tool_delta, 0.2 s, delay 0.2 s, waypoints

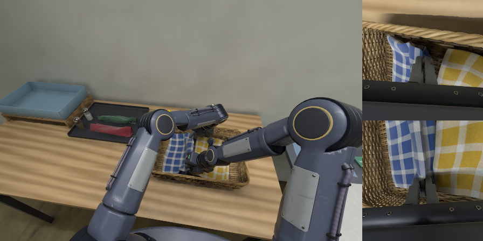R 35 670 372, -43 85 30, 87 48 -12, 10. L 57 669 546, -46 87 16, 87 48 -12, 3. Base. Head 8 45. Camera 726, 0 71 70, 100 0 0

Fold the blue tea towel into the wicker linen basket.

R498518507504500501495 L498519508504500500497 B500500500
